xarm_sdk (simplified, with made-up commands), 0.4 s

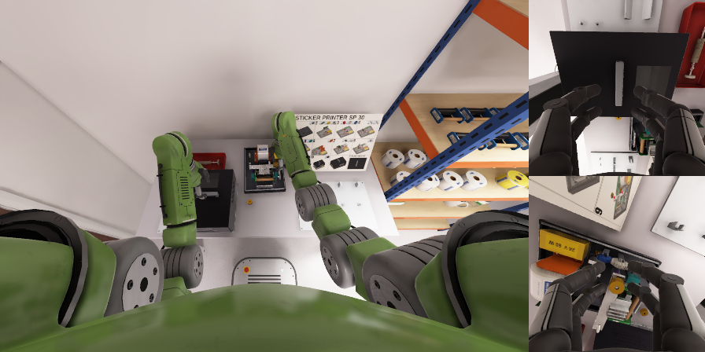R 583 -71 116, -1 -1 -100, -91 -41 1, 31, tips 18 -24 147, 18 24 147, -18 23 147, -18 -24 146. L 408 253 195, 0 0 -100, 100 0 0, 46, tips 18 31 147, 18 -31 147, -18 -31 146, -18 31 147. Base. Head 0 60. Camera 100 1 827, 50 0 -87, 0 -100 0
right.set_servo_cartesian([583.4, -71.3, 115.5, 179.4, -0.2, -65.6])
right.set_gripper_position(210)
right.move_thumb(18.3, -23.6, 146.6)
right.move_index(18.4, 23.5, 146.6)
right.move_middle(-18.4, 23.3, 146.7)
right.move_ring(-18.4, -24.1, 146.3)
left.set_servo_cartesian([408.3, 252.7, 195.0, 179.9, 0.0, 90.2])
left.set_gripper_position(310)
left.move_thumb(18.5, 31.0, 146.6)
left.move_index(18.4, -31.1, 146.6)
left.move_middle(-18.4, -31.3, 146.4)
left.move_ring(-18.4, 31.2, 146.6)
base.move(0.0, 0.0, 0.0)
head.move(0.1, 60.0)

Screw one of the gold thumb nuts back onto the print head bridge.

right.set_servo_cartesian([584.0, -71.3, 109.0, 179.5, -0.2, -65.6])
right.set_gripper_position(211)
right.move_index(18.4, 23.3, 146.6)
right.move_middle(-18.4, 23.1, 146.8)
right.move_ring(-18.4, -24.0, 146.2)
left.set_servo_cartesian([408.4, 252.7, 194.9, 179.9, 0.0, 90.2])
left.set_gripper_position(312)
left.move_thumb(18.5, 30.3, 146.5)
left.move_index(18.4, -30.6, 146.0)
left.move_middle(-18.4, -31.6, 146.4)
left.move_ring(-18.4, 31.6, 146.5)
base.move(-0.1, 0.1, 0.0)
